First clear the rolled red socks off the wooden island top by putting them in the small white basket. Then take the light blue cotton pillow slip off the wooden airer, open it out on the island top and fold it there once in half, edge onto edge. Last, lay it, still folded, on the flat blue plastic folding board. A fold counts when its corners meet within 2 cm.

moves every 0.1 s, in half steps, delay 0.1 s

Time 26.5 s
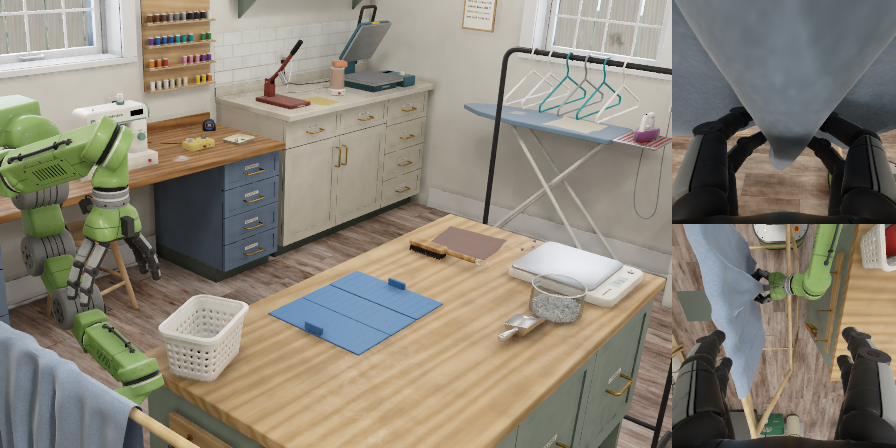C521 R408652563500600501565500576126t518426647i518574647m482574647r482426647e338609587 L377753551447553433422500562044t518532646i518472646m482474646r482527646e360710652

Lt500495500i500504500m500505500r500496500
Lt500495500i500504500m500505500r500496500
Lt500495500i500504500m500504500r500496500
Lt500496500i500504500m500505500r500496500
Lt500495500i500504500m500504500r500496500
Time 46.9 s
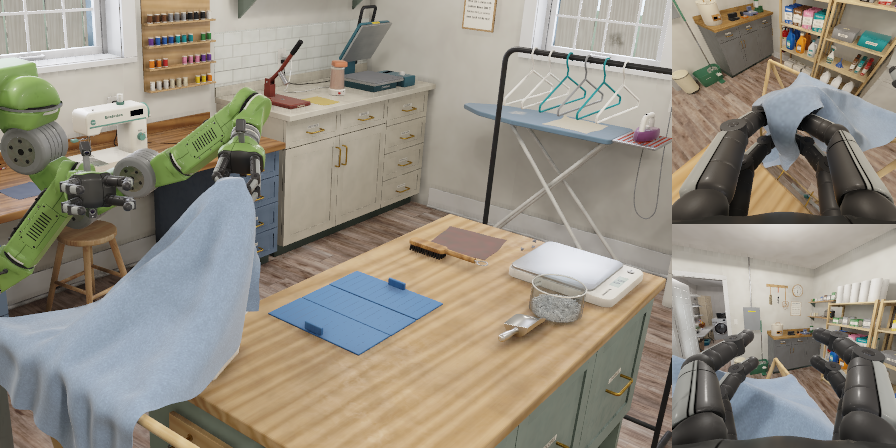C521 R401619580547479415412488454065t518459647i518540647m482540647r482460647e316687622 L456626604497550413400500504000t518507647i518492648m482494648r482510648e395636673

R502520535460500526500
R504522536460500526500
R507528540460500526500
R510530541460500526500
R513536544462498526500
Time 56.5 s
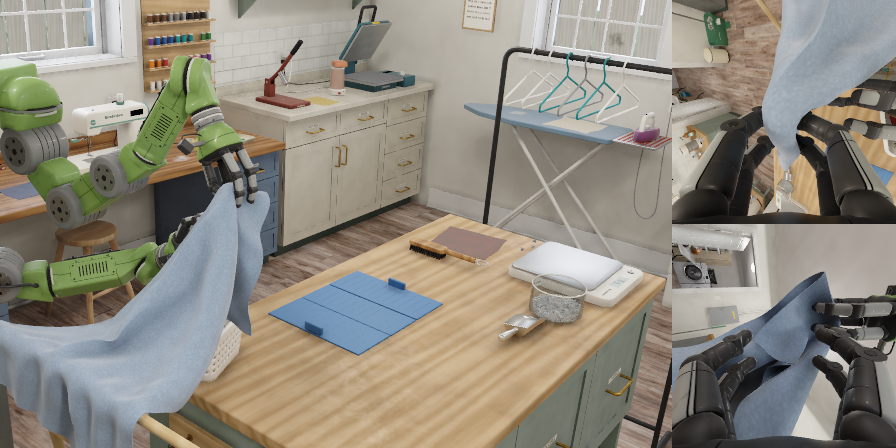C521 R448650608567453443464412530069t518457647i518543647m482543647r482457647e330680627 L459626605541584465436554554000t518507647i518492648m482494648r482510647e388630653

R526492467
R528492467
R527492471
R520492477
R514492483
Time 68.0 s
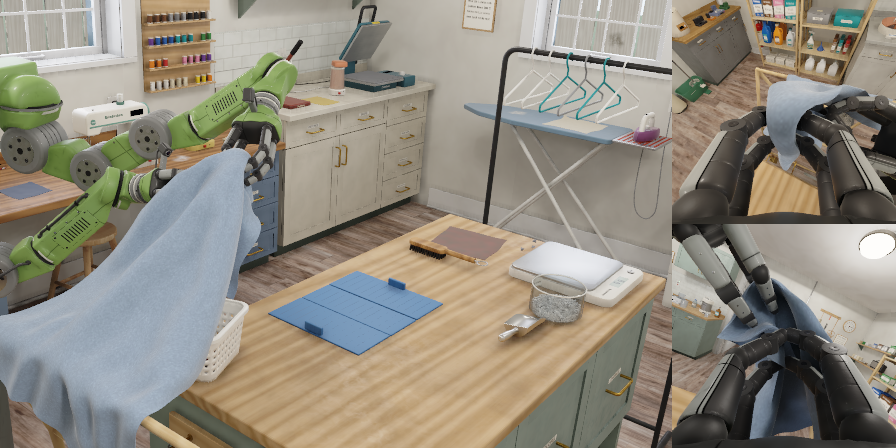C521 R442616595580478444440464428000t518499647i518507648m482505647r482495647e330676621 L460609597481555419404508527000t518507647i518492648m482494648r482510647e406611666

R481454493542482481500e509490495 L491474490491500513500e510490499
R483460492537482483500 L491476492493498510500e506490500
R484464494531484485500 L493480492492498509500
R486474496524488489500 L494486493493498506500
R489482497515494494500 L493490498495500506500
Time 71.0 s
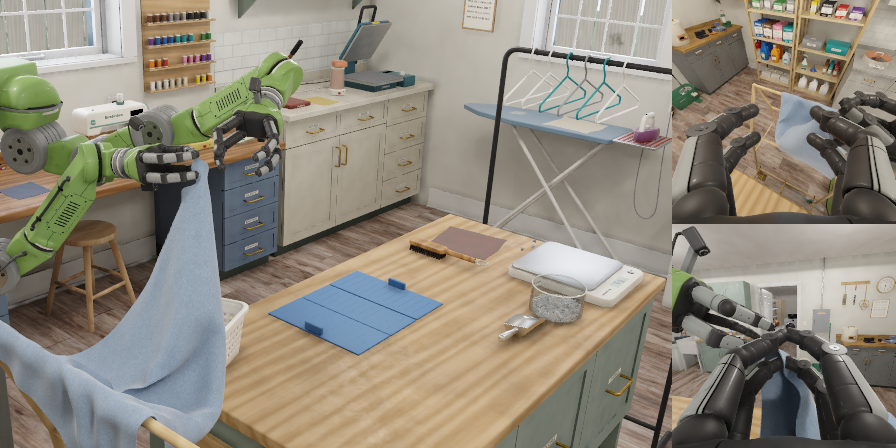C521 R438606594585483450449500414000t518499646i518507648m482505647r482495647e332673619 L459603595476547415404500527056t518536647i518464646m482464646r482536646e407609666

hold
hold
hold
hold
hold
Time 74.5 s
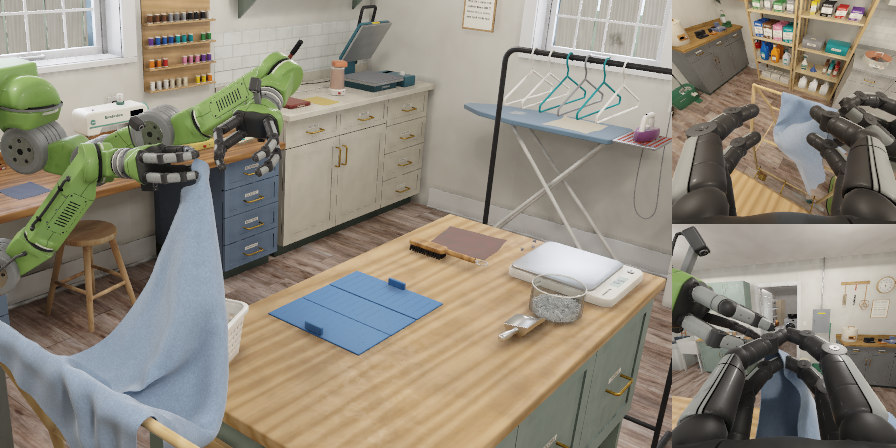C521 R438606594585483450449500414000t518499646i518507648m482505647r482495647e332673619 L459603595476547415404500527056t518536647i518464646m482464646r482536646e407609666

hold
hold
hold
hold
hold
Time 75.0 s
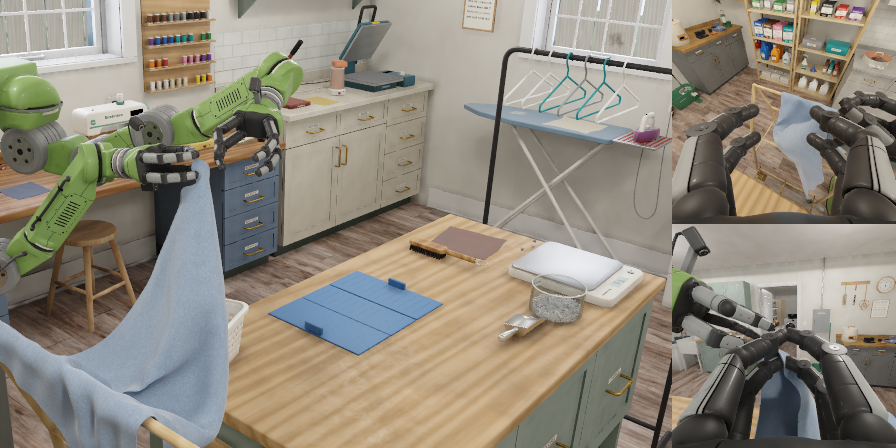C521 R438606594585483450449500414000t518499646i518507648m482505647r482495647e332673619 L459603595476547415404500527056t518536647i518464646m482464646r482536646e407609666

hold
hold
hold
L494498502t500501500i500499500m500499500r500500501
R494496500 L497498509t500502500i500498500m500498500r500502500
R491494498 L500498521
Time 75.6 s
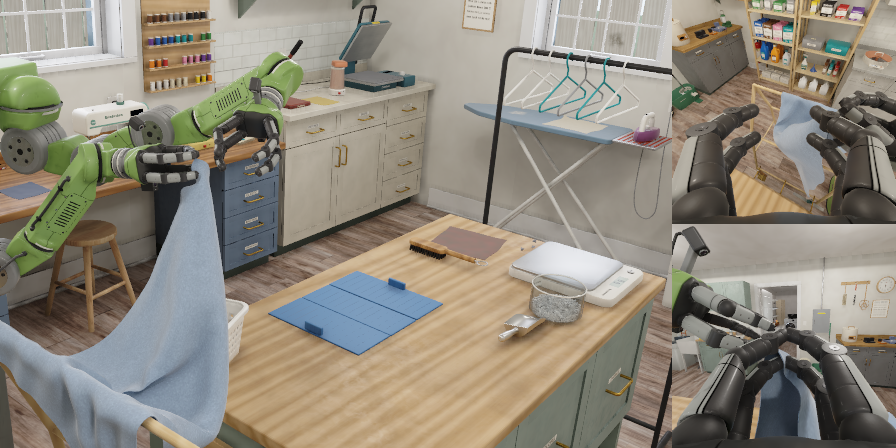C521 R438606594585483450449500414000t518499646i518507648m482505647r482495647e332673619 L460603595476547415404500527057t518537647i518464646m482464646r482537647e407608667

R488492495 L504498543
R483490492 L510500562e513504531
R481484493501498502500e498496494 L513506571e515512537
R481478491 L510518570
R482474489503498503500 L503536560498498501500
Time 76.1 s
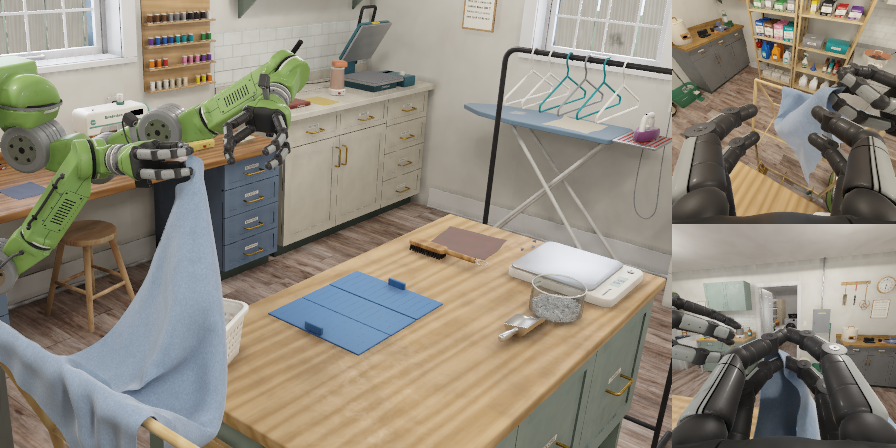C521 R435603592586483451450500413000t518499646i518507648m482505647r482495647e331672618 L464605610477547415404500526059t518538646i518463646m482462646r482538646e410610674

R481468487504496505500 L498552549496496501500
R481462487504496507500 L491568540494496502500
R481458487505496509500 L487576533494498500500
R480454487505494509500 L485582534494496502500
R480456489505494509500 L484582532492496502500
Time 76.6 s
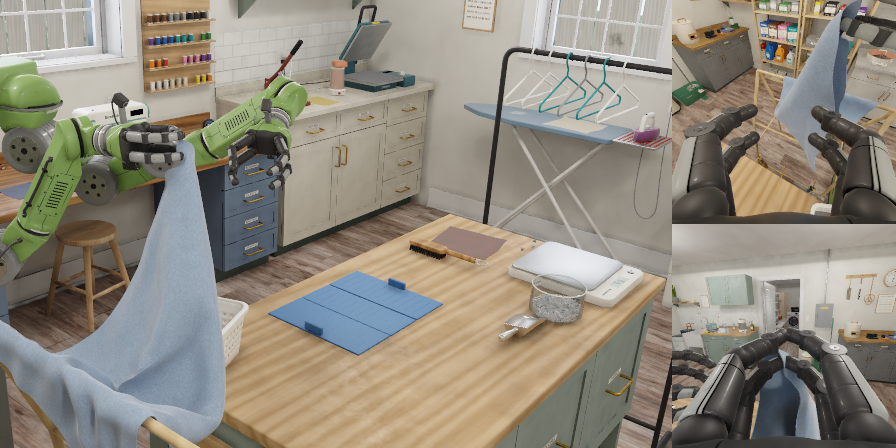C521 R432594589588491454454500411000t518499646i518507648m482505647r482495647e334664616 L463622621480542412402501522059t518538646i518463646m482462646r482538646e407631681

R480456489505494509500 L481584527492496502500
R483458492505494509500 L478582517494498502500
R485460492505494509500 L474582510494498502500
R487462491505494509500 L471580502494498502500
R485462490505494509500 L468582497492496502500
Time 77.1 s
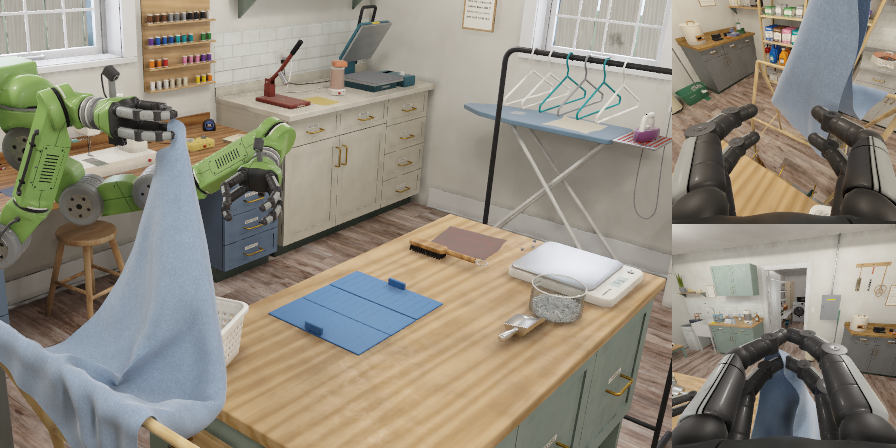C521 R429584587591500458458499409000t518499646i518507648m482505647r482495647e338653613 L458643625483537408402501518059t518538646i518463646m482462646r482538646e399653685

R485462492505494509500 L466578498492496502500
R486466494505496509500 L468576497494496502500
R486468496504496507500 L472566498494498502500
R489476497504496505500 L479548498
R493486498 L485528500498500501500
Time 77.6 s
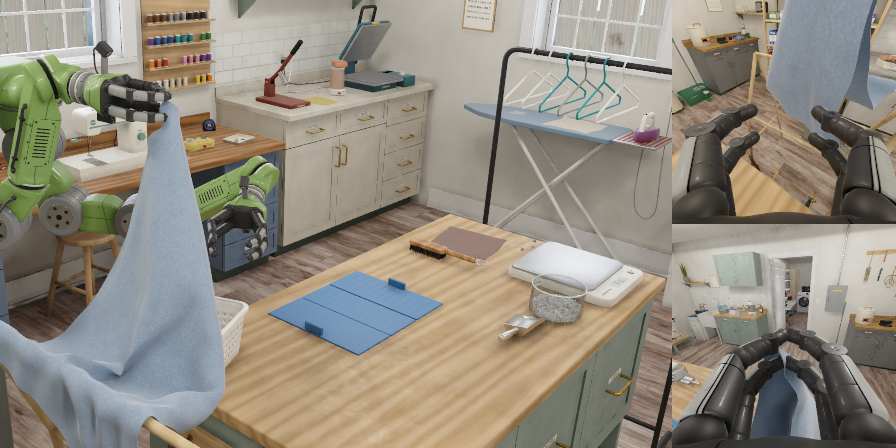C521 R427576586592508462462500408000t518499646i518507648m482505647r482496647e340643611 L452661624486531406401500515059t518538646i518463646m482462646r482538646e388669685

R496494499501498502500 L491512498
hold
hold
hold
Re485490500
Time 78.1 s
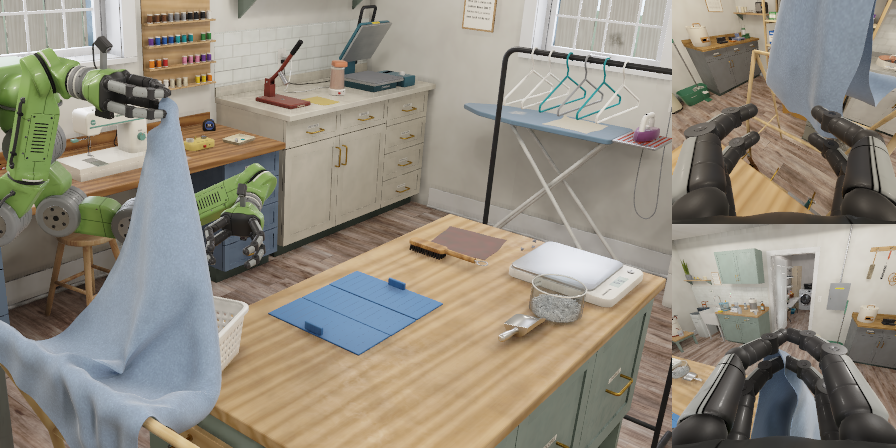C521 R427576586592509463462500407000t518499646i518507648m482505647r482496647e340641610 L451663624486531406401500515059t518538646i518463646m482462646r482538646e387671685

Re485492500 Le504500499
hold
hold
hold
hold
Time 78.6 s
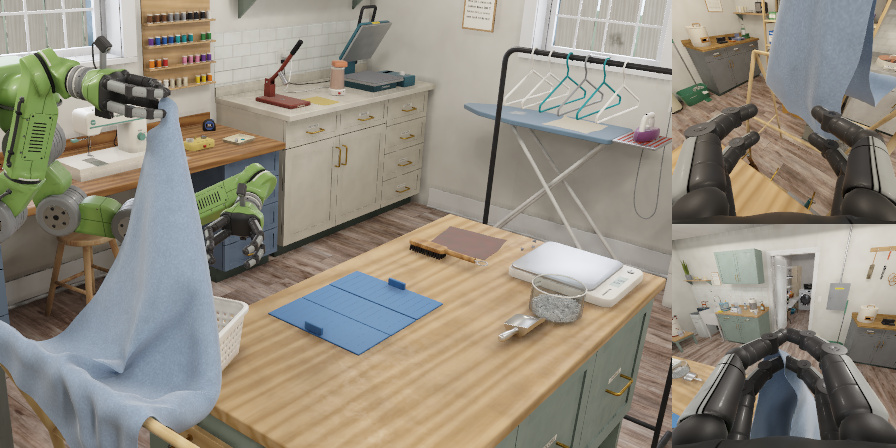C521 R427576586592509462462500407000t518499646i518507648m482505647r482496647e338641610 L451663624486531406401500515059t518538646i518463646m482462646r482538646e388671685

hold
L496498501
hold
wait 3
R496498499
hold
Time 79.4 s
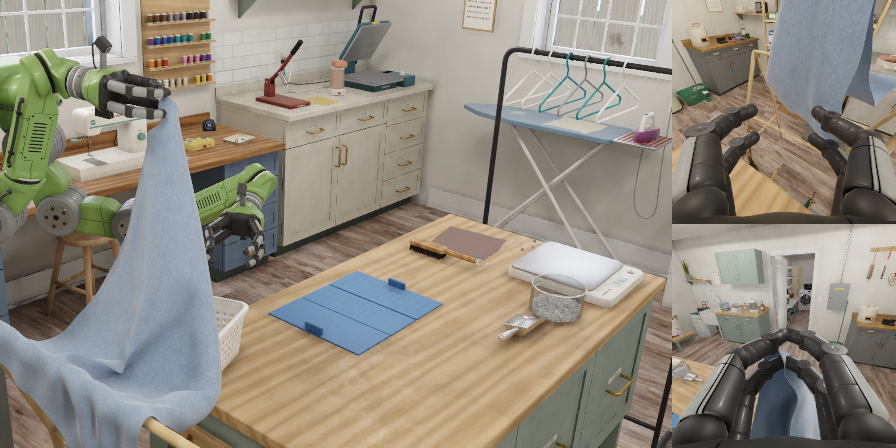C521 R427576586592509463462500407000t518499646i518507648m482505647r482496647e338641610 L451663624486531406401500515059t518538646i518463646m482462646r482538646e388671685

hold
hold
hold
hold
hold
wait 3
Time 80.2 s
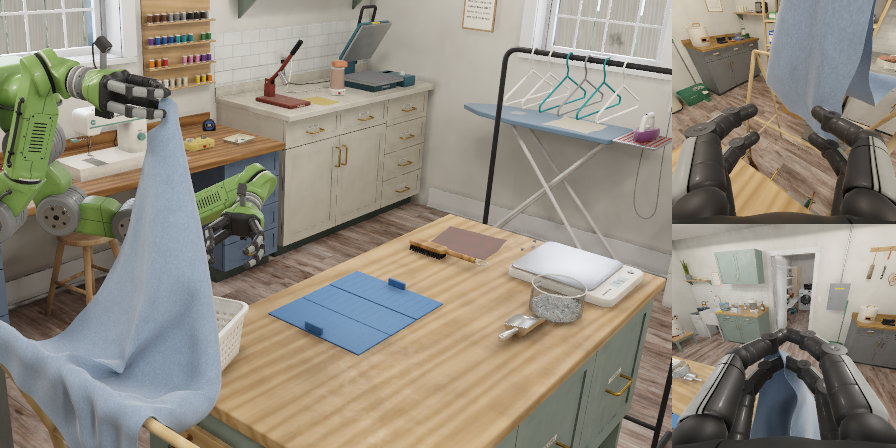C521 R427576586592509463462500407000t518499646i518507648m482505647r482496647e338641610 L451663624486531406401500515059t518538646i518463646m482462646r482538646e388671685

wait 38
R499498496 L491500498500496500500
R505496490 L485502498502490499500
R514496483 L477506499506482500500
R522494475502498499500 L468510497509474502500
R529494471502496499500 L461512495509468502500
R530492468499496498500 L457514494509466502500
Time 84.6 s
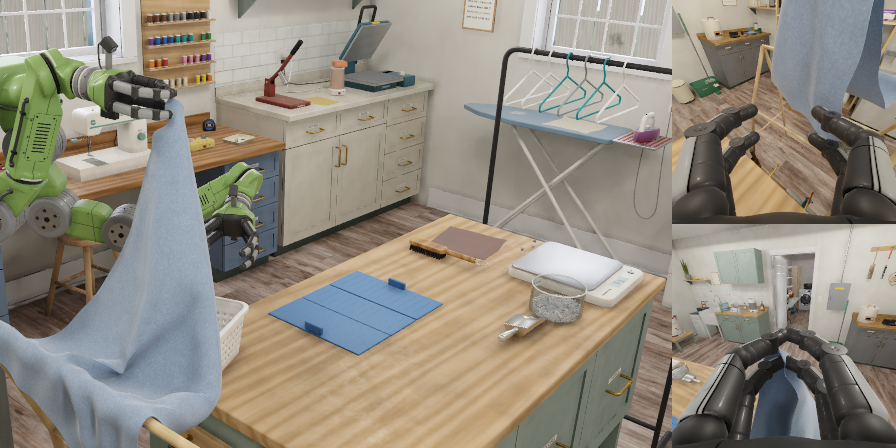C521 R431575582593509463463500407000t518499646i518507648m482505647r482496647e339638607 L447665624500535407400499499059t518538646i518463646m482462646r482538646e376679685

R530494468499496498500 L453514491509466502500
R531494470500494500500 L451514483509466502500
R528494473 L449514475509468502500
R524494474499496498500 L449514469509470502500
R520494477499496498500 L451514467508472500500
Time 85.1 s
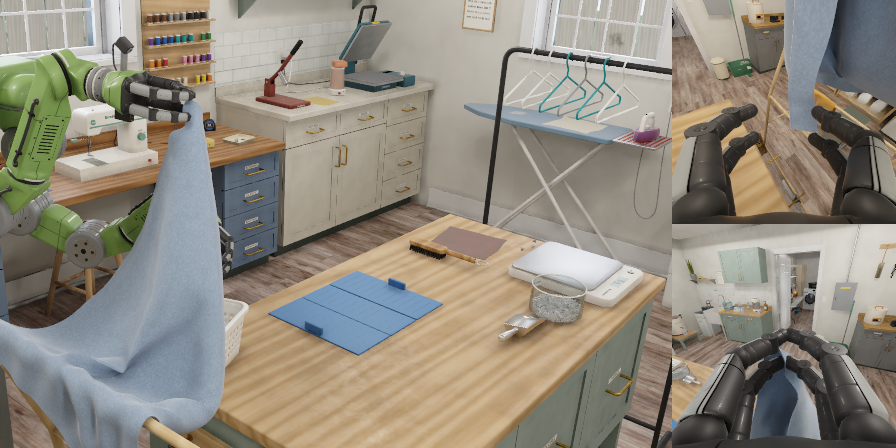C521 R440574574594510466466500406000t518499646i518507648m482505647r482496646e342633601 L436670620528543414405499469059t518538646i518463646m482462646r482538646e355688683

R517494480499496498500 L453512468506476500500
R511496486 L464510477504484501500
R506496492 L477506486502490501500
R501496498500498500500 L488502493
R498498501
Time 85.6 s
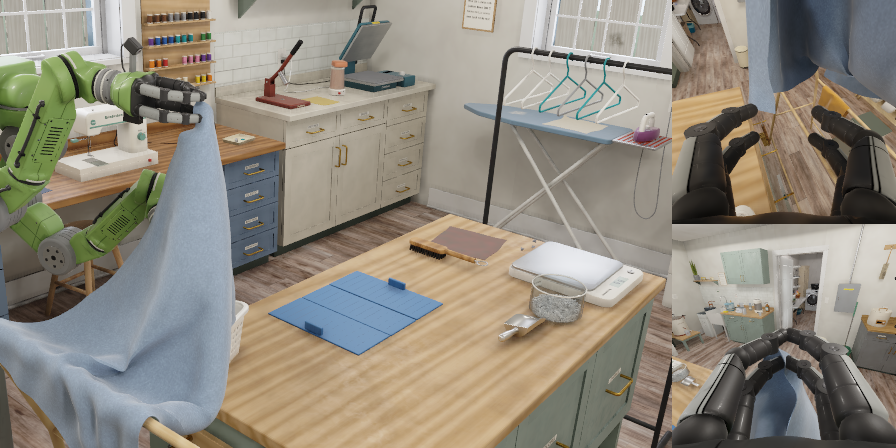C521 R445573570594509468468500405000t518499646i518507648m482505647r482496646e343631598 L428672614541547422411500454059t518538646i518463646m482462646r482538646e345690683

hold
hold
hold
hold
L498498499
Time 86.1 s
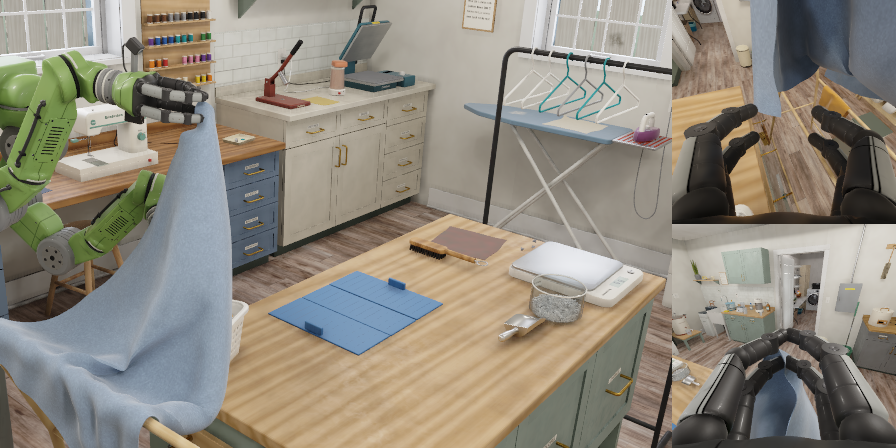C521 R445573571595509469469500405000t518499646i518507648m482505647r482496646e342631598 L428673614541547422411500454059t518538646i518463646m482462646r482538646e345690683

R494496500 L500498500
hold
hold
L496498499
hold
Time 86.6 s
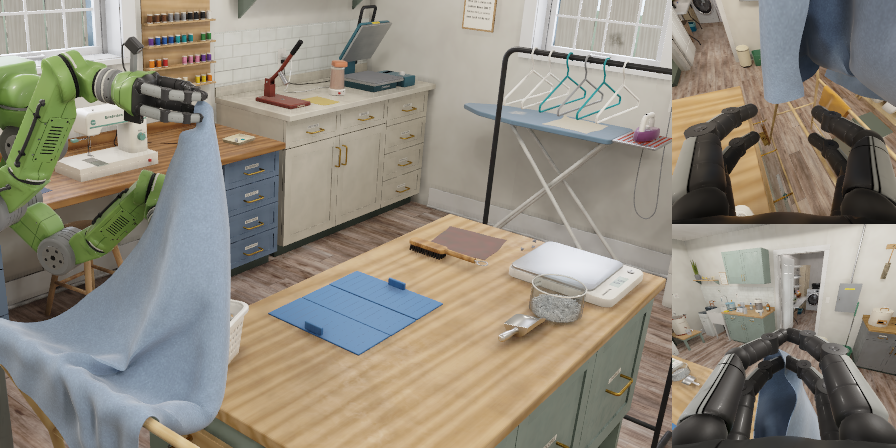C521 R445573571595509469469500405000t518499646i518507648m482505647r482496646e342631598 L429673614541547422411500454059t518538646i518463646m482462646r482538646e345690682

hold
hold
hold
hold
hold
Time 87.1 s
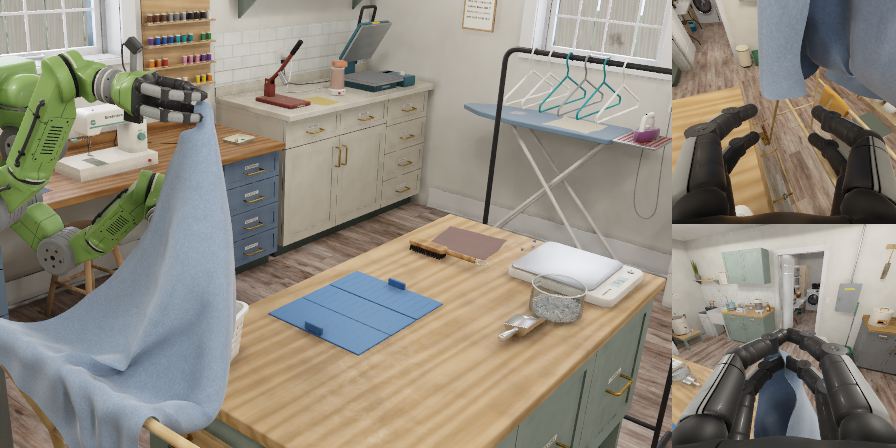C521 R444573571595509469469500405000t518499646i518507648m482505647r482496646e342631598 L429672614541547422411500454059t518538646i518463646m482462646r482538646e345690682

hold
hold
hold
hold
hold
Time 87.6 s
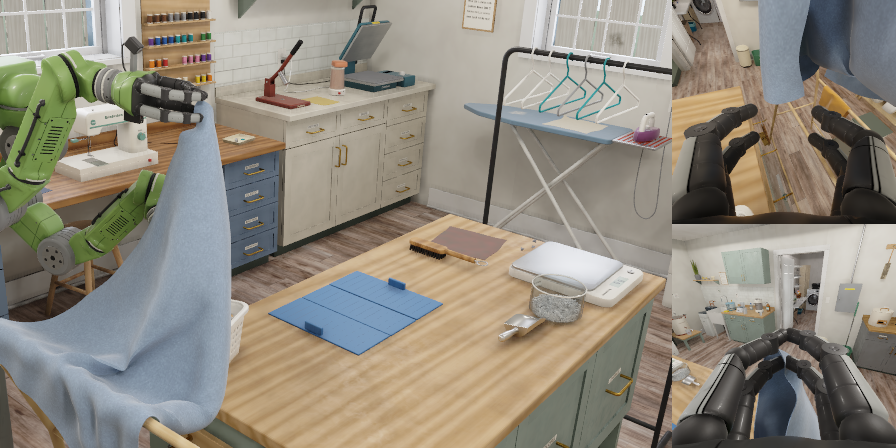C521 R445573571595509469469500405000t518499646i518507648m482505647r482496646e342631598 L429672614541547422411500454059t518538646i518463646m482462646r482538646e345690682

hold
hold
hold
hold
hold
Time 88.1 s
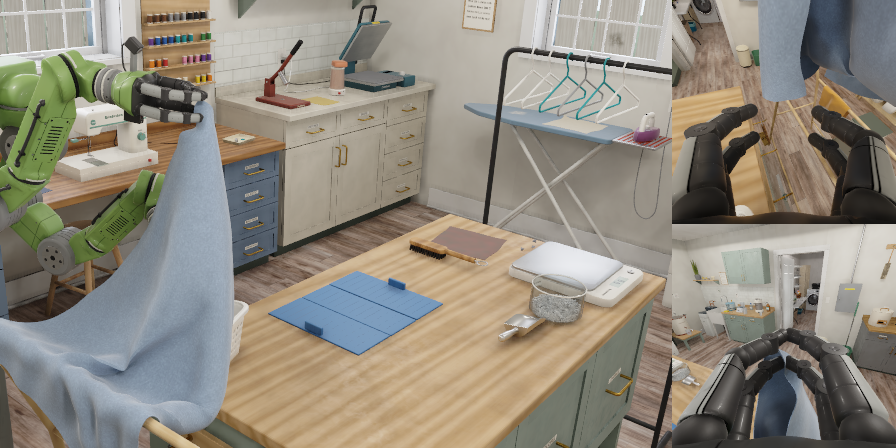C521 R445573571595509469469500405000t518499646i518507648m482505647r482496646e342631598 L429672614541547422411500454059t518538646i518463646m482462646r482538646e345690682

hold
hold
hold
hold
hold
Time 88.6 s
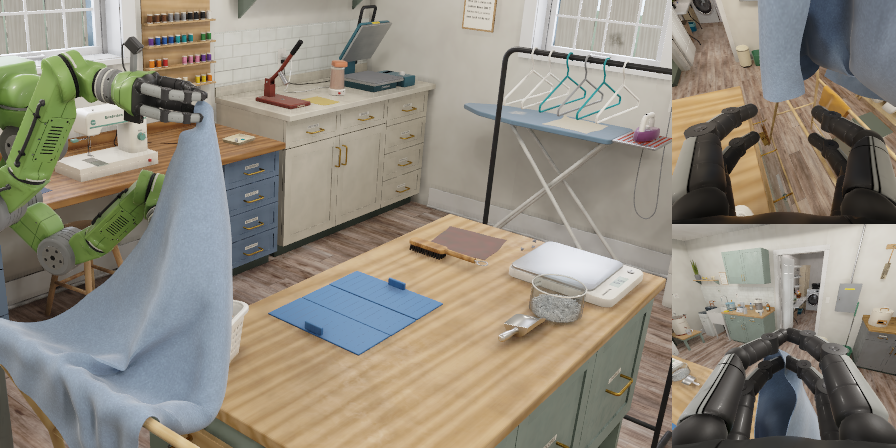C521 R445573571595509469469500405000t518499646i518507648m482505647r482496646e342631598 L429672614541547422411500454059t518538646i518463646m482462646r482538646e345690682

hold
hold
hold
hold
hold
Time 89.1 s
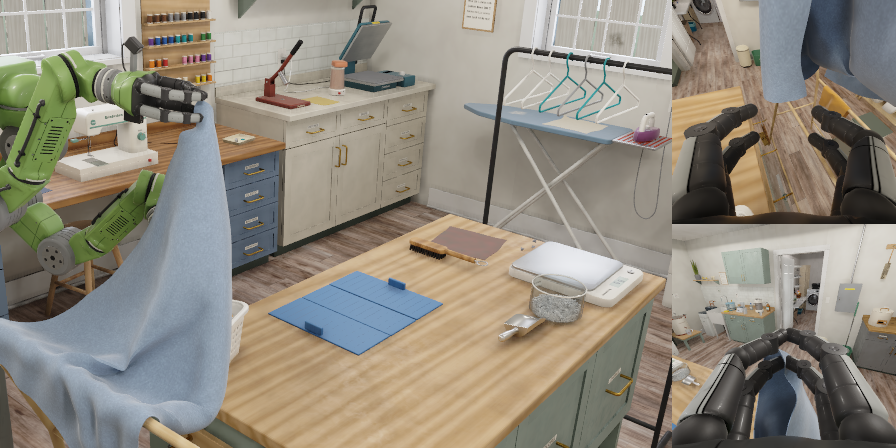C521 R445573571595509469469500405000t518499646i518507648m482505647r482496646e342631598 L429672614541547422411500454059t518538646i518463646m482462646r482538646e345690682

hold
hold
hold
hold
hold
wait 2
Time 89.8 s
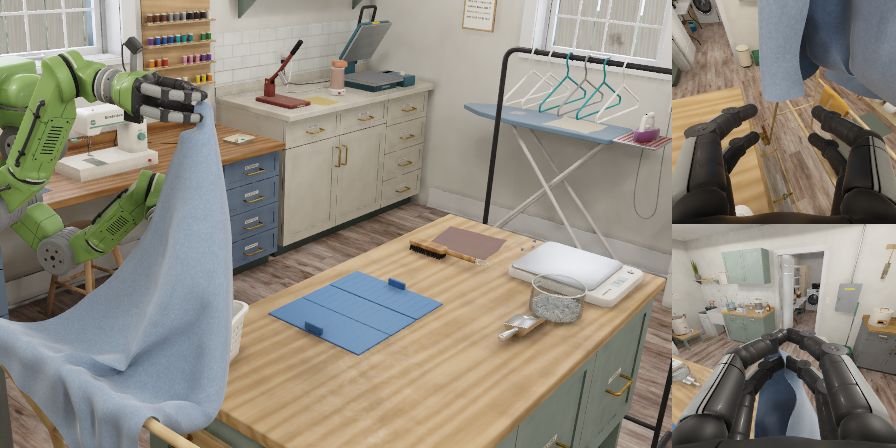C521 R445573571595509469469500405000t518499646i518507648m482505647r482496646e342631598 L429672614541547422411500454059t518538646i518463646m482462646r482538646e345690682

hold
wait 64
L496498499501500498500i500499500m500499500
L496498499502500493500t500504500i500495500m500496500r500504500
L493500498502498485500
L490504495506498469500
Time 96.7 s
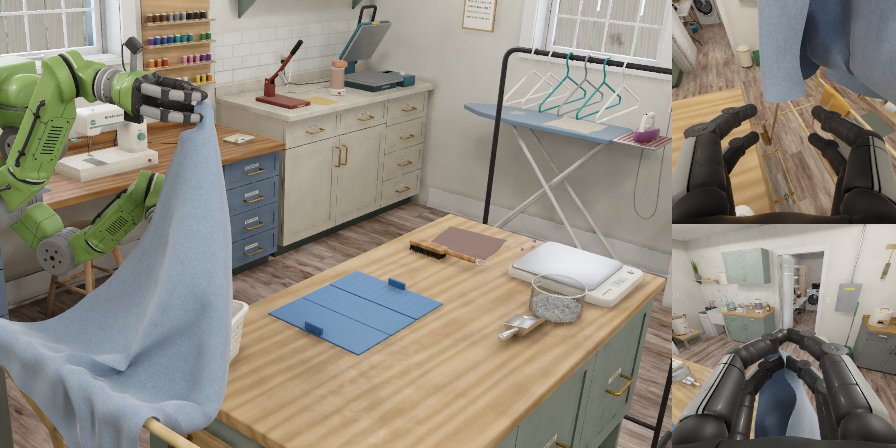C521 R445573571595509469469500405000t518499646i518507648m482505647r482496646e342631598 L429672614542546422411503454063t518540647i518460646m482461646r482540646e344691683

R494498500 L487506491508498456500m500498500
L484506488510498449500e453538516
L484506488511498445500
L484508488510498443500
L485506490510498441500
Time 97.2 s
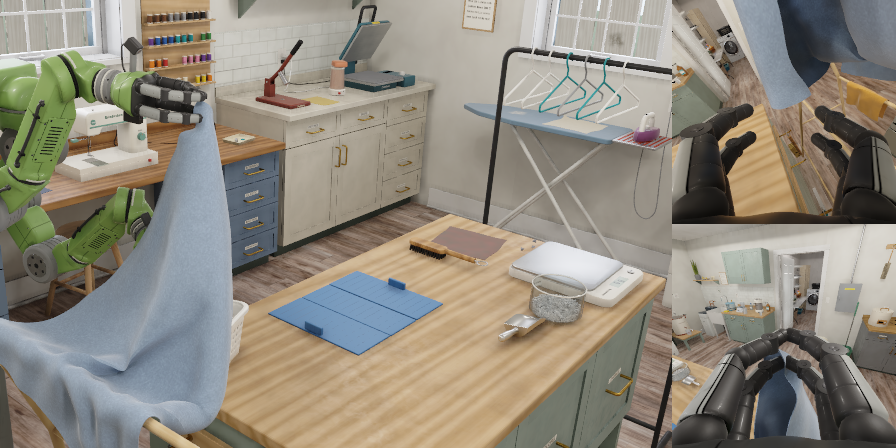C521 R444573571595509469469500405000t518499646i518507648m482505647r482496646e343631598 L427674611560531426422542454068t518542646i518458646m482458646r482542646e331700687

L486512487512496440500
L487512485512496440500
L489514483510498441500
L492516479510498443500
L495516474510498441500
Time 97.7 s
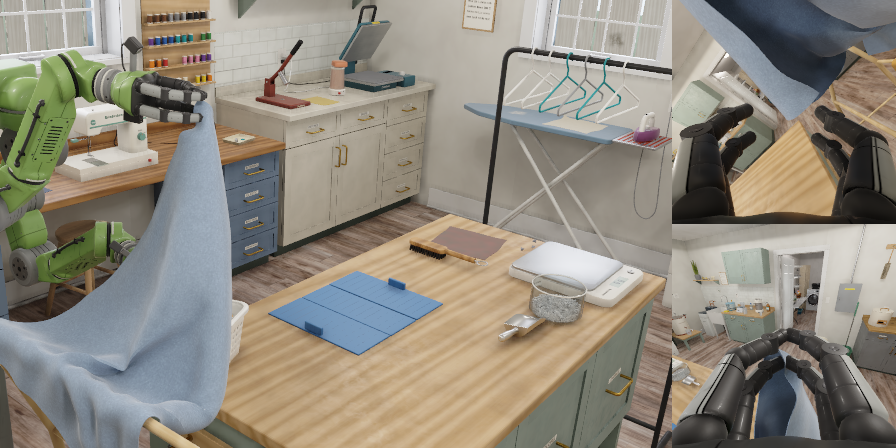C521 R444573571595509469469500405000t518499646i518507648m482505647r482496646e343631598 L424676608571503429455579459068t518542646i518458646m482458646r482542646e322705694

L496518472508498443500
L498514478507498454500
L498508486506498469500
L497504490503500476500
L495506489504500478500
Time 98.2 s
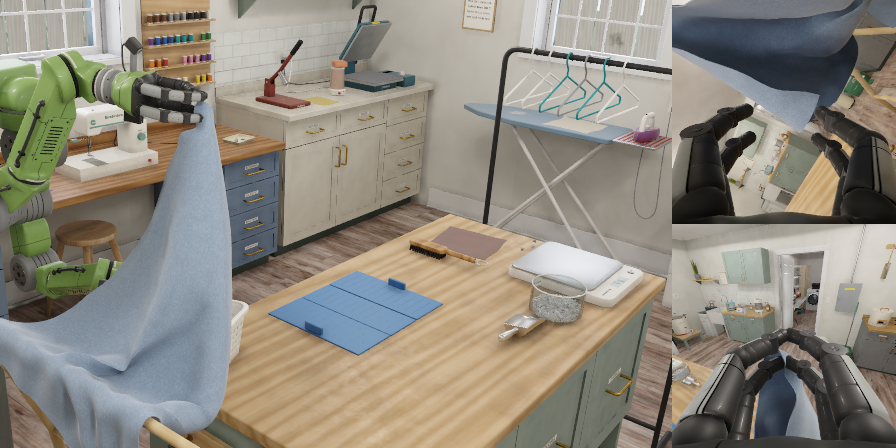C521 R445573570595509469469500405000t518499646i518507648m482505647r482496646e343631598 L424679603569480430490593464068t518542646i518458646m482458646r482542646e323710694

L495504489504498478500
L497504488505500480500
L498504492505500480500
L498506492505500482500
L498506492503498482500
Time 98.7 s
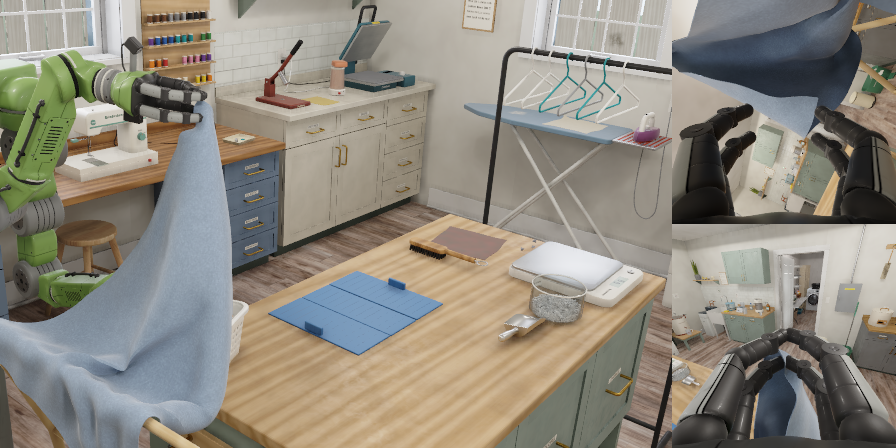C521 R444573570595509469469500405000t518499646i518507648m482505647r482496646e343631598 L424681600564470429507594467068t518542646i518458646m482458646r482542646e325712693

L498504492503498482500
L496502493503498482500
L496504493503500482500
L496502493503500482500
hold
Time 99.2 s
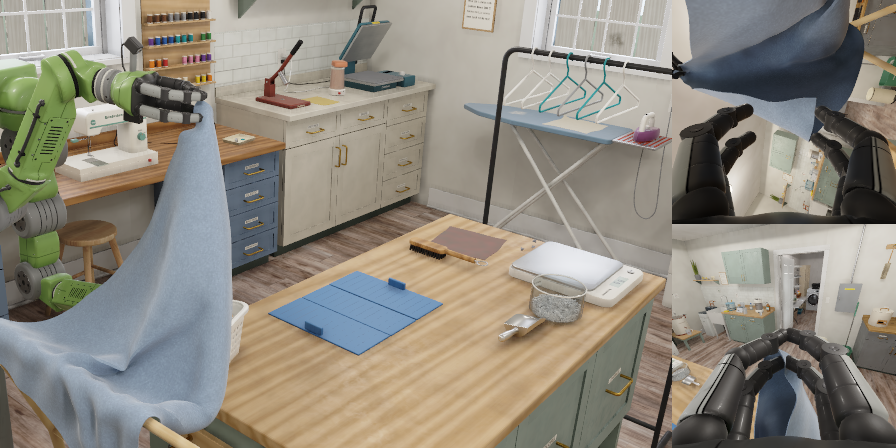C521 R444573571595509469469500405000t518499646i518507648m482505647r482496646e343631598 L424682598560463429522593470068t518542646i518458646m482458646r482542646e327713691

hold
L498500501
hold
hold
hold
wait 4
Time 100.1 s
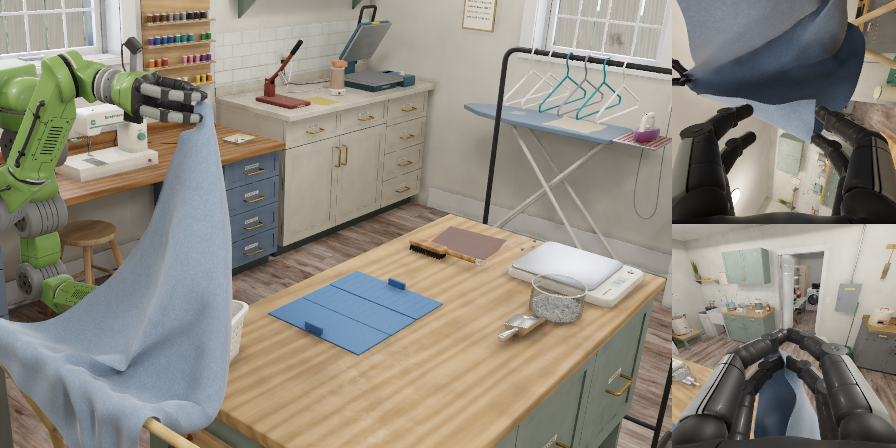C521 R444573571595509469469500405000t518499646i518507648m482505647r482496646e343631598 L424682598559461429524592470068t518542646i518458646m482458646r482542646e327713691

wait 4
L506498492
L515498481499500498500
L526500469
L533502463
L535500463
L531500464
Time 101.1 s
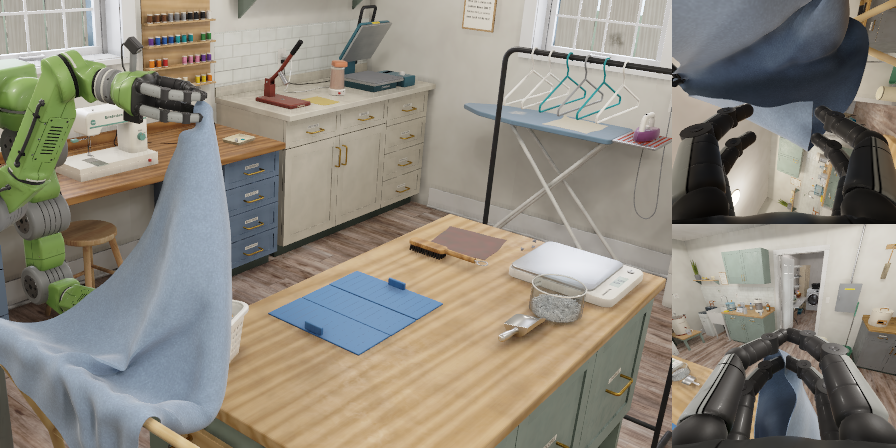C521 R444573571595509469469500405000t518499646i518507648m482505647r482496646e343631598 L431682592559460429525592470068t518542646i518458646m482458646r482542646e335713684

L526498467
L523498470
L516498477
L511498482
L503498491
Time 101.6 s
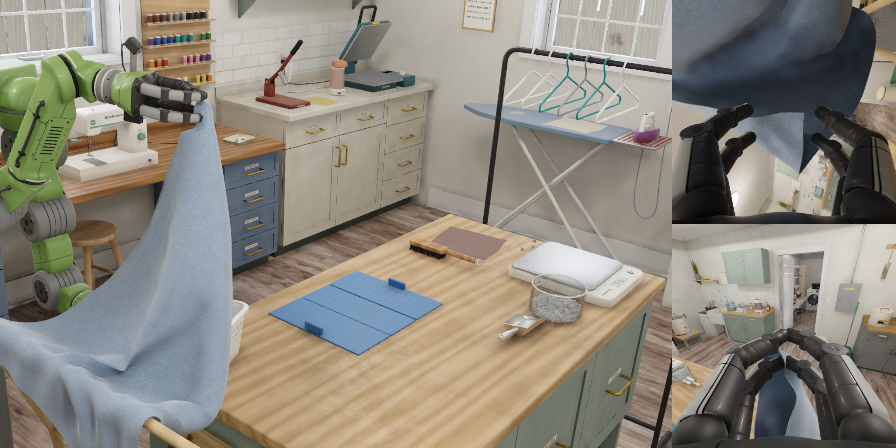C521 R444573571595509469469500405000t518499646i518507648m482505647r482496646e343631598 L437683584559461429525592470068t518542646i518458646m482458646r482542646e342712678

hold
hold
hold
hold
Lt500496500i500504500m500504500r500496500
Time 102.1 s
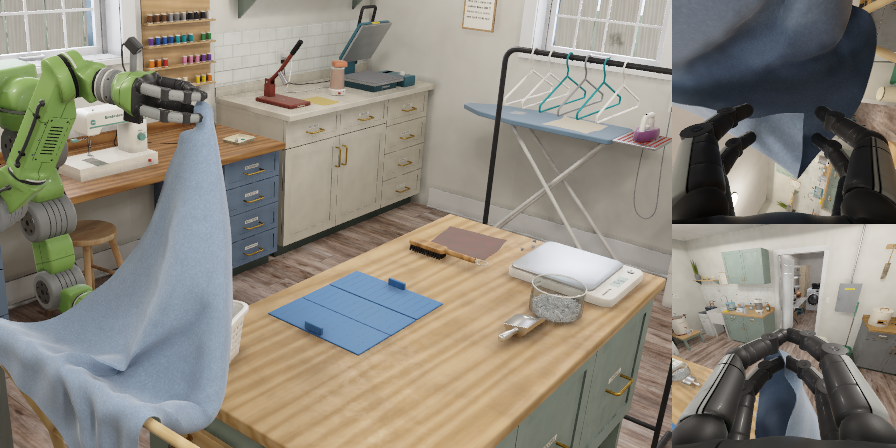C521 R444573571595509469469500405000t518499646i518507648m482505647r482496646e343631598 L438683583559461429525592470068t518542646i518458646m482458646r482542646e342712678

Lt500495500i500505500m500505500r500495500
Lt500495500m500505500
Lt500495500i500505500m500505500r500495500
Lt500495500i500505500m500505500r500495500
Lt500495500i500505500m500505500r500495500
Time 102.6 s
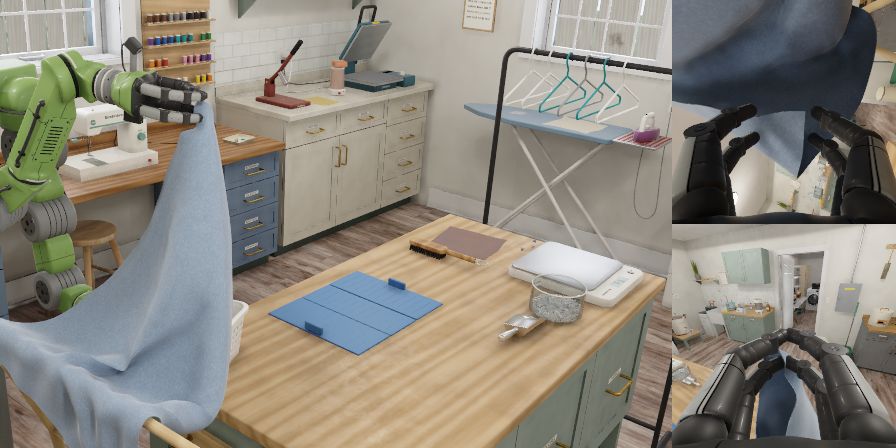C521 R444573570595509469469500405000t518499646i518507648m482505647r482496646e343631598 L438683583559461429525592470056t518535647i518463646m482464647r482536646e342712678

Lt500495500i500505500m500505500r500495500
Lt500495500i500505500m500505500r500495500
Lt500495500i500505500m500505500r500495500
Lt500495500i500505500m500505500r500495500
Lt500495500i500505500m500505500r500496500
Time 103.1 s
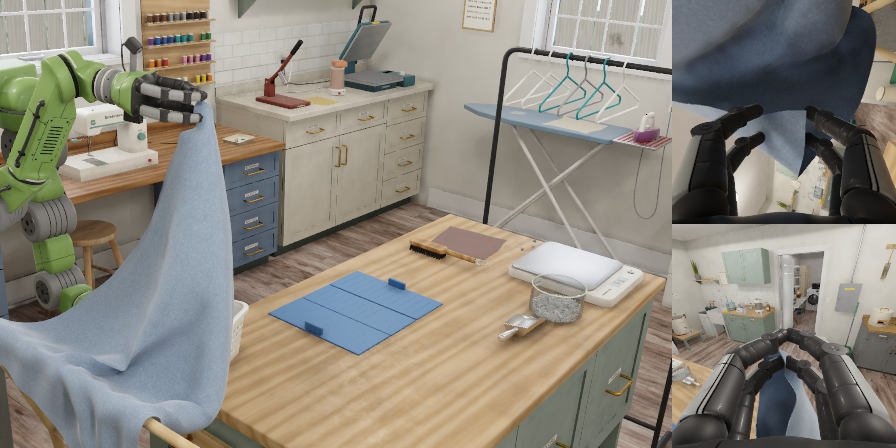C521 R444573571595509469469500405000t518499646i518507648m482505647r482496646e343631598 L438683583559461429525592470041t518528647i518470646m482471647r482529646e342712678

Lt500495500i500504500m500505500r500496500
Lt500495500i500504500m500505500r500496500
Lt500495500i500504500m500505500r500496500
Lt500495500i500504500m500505500r500496500
Lt500495500i500504500m500505500r500496500
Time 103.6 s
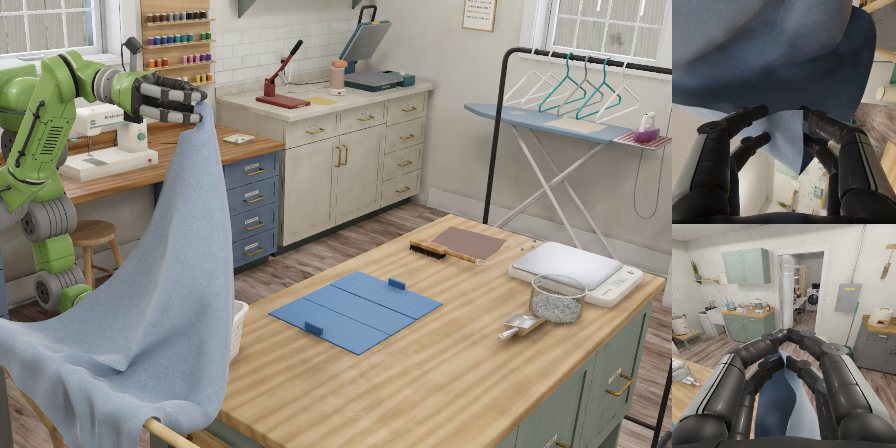C521 R444573571595509469469500405000t518499646i518507648m482505647r482496646e343631598 L438683583559461429525592470028t518520647i518476646m482478647r482524646e342712678

Lt500495500i500504500m500505500r500496500
Lt500495500i500504500m500505500r500496500
Lt500495500i500504500m500505500r500496500
Lt500495500i500504500m500505500r500496500
Lt500495500i500504500m500505500r500496500
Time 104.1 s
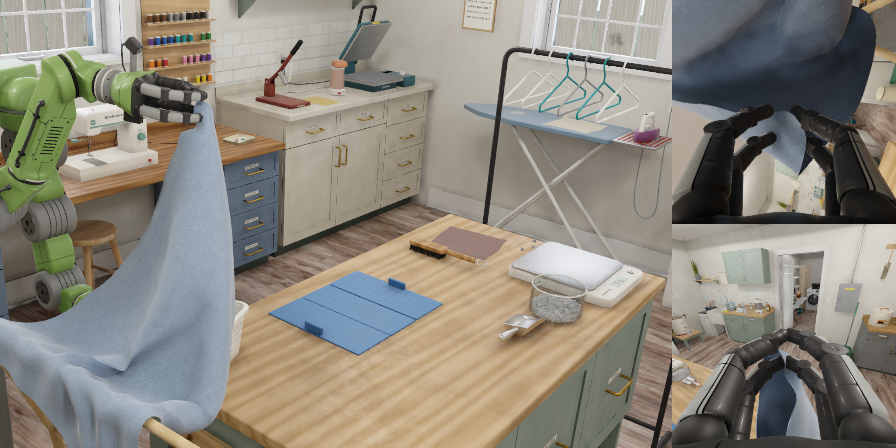C521 R444573571595509469469500405000t518499646i518507648m482505647r482496646e343631598 L438683583559461429525592470014t518512647i518482646m482485647r482518646e342712678

Lt500495500i500504500m500505500r500496500
Lt500495500i500504500m500505500r500496500
Lt500495500i500504500m500505500r500496500
Lt500495500i500504500m500505500r500496500
Lt500495500i500504500m500505500r500496500
